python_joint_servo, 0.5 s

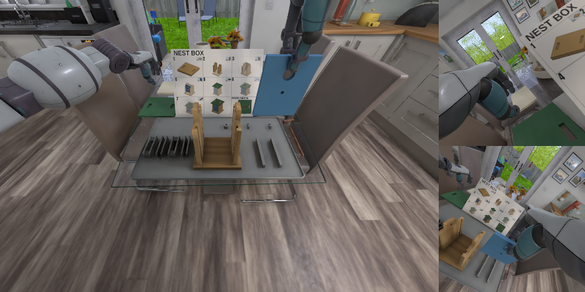R joints 143 56 -73 129 77 -92 68, 626 -158 356, 9 1 -100, 99 6 9, 5, tips 22 45 153, 31 69 154, 6 70 154. L joints 115 47 -75 75 53 -35 32, 1053 326 147, 44 -6 -90, -89 13 -44, 37, tips 22 -29 154, 30 -87 155, 6 -86 155. Torso joints 279. Base. Head 0 46. Camera 259 0 469, 70 0 -72, 0 -100 0
right.servo_j([2.500, 0.984, -1.281, 2.254, 1.349, -1.613, 1.180])
right.gripper.move(0.005)
right.move_thumb(0.022, 0.045, 0.153)
right.move_index(0.031, 0.069, 0.154)
right.move_middle(0.006, 0.070, 0.154)
left.servo_j([2.011, 0.823, -1.317, 1.303, 0.921, -0.618, 0.558])
left.gripper.move(0.037)
left.move_thumb(0.022, -0.029, 0.154)
left.move_index(0.030, -0.087, 0.155)
left.move_middle(0.006, -0.086, 0.155)
torso.move(0.279)
base.move(0.000, 0.000, 0.000)
head.move(0.001, 0.802)

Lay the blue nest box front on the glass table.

right.servo_j([2.366, 1.122, -1.303, 2.162, 1.122, -1.321, 0.963])
right.gripper.move(0.000)
right.move_thumb(0.024, 0.063, 0.147)
right.move_index(0.030, 0.057, 0.150)
right.move_middle(0.006, 0.063, 0.151)
left.servo_j([2.082, 1.003, -1.338, 1.523, 1.310, -0.686, 0.160])
torso.move(0.281)
